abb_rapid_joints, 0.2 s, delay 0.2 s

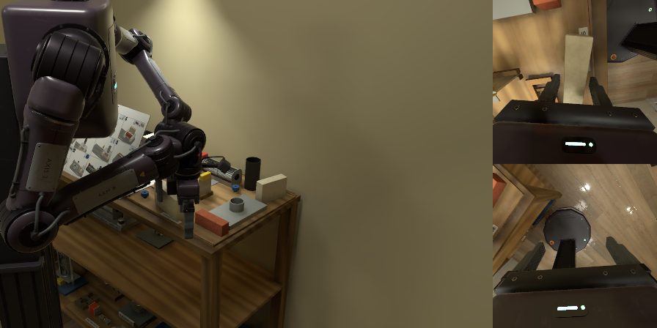R joints -22 8 -24 133 -5 -109 31, 288 -106 188, 0 0 -100, 0 -100 0, 110. L joints 48 66 -96 118 -54 -35 66, 268 249 65, 0 0 -100, -91 -42 0, 52. Torso joints 930. Base. Camera 193 -1067 776, 22 89 -41, 98 -21 6
T_ROB_R: MoveAbsJ [-22.0,8.4,-24.3,132.6,-5.3,-109.2,30.6], vmax, fine, tool0;
T_ROB_R: g_MoveTo 110.0;
T_ROB_L: MoveAbsJ [47.9,66.1,-96.5,118.2,-54.1,-34.8,66.2], vmax, fine, tool0;
T_ROB_L: g_MoveTo 51.9;
Set_torso [930.1];
Set_base [0.0,0.0,0.0];

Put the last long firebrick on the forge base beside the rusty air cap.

T_ROB_L: MoveAbsJ [47.3,65.6,-96.6,117.0,-53.0,-34.6,65.4], vmax, fine, tool0;
T_ROB_L: g_MoveTo 11.9;
